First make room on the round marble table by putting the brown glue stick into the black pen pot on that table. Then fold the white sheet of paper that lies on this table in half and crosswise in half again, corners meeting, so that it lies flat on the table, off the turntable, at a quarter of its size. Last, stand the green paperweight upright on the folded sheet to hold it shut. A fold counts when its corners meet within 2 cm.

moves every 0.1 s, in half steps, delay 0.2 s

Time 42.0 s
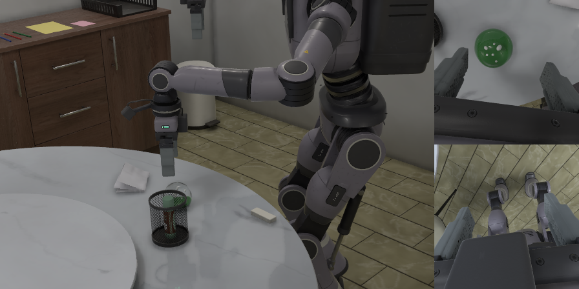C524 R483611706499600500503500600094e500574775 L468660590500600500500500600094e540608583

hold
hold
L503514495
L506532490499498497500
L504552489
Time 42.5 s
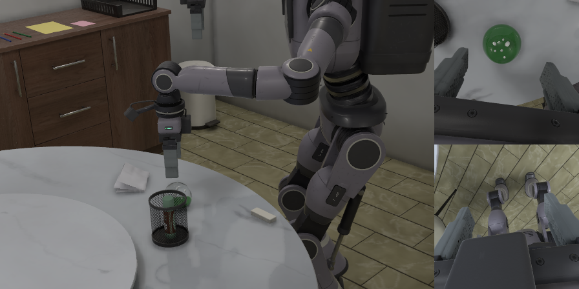C524 R483611706499600500503500600094e500574775 L469660589500600500500500600094e541608582

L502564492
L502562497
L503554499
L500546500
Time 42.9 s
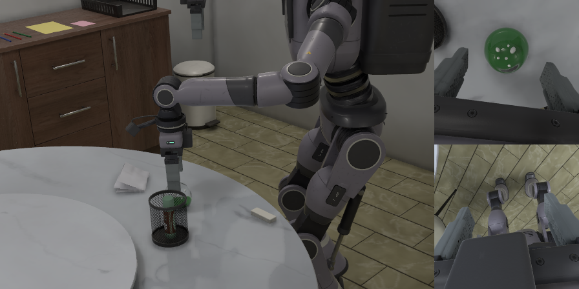C524 R483611706499600500503500600094e500574775 L470671587501600500499500600094e541612583

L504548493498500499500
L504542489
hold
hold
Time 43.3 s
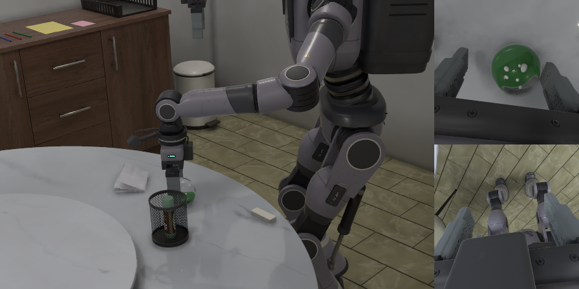C524 R483611707499600499503501600094e500574775 L470677589500600504500496600094e541614585

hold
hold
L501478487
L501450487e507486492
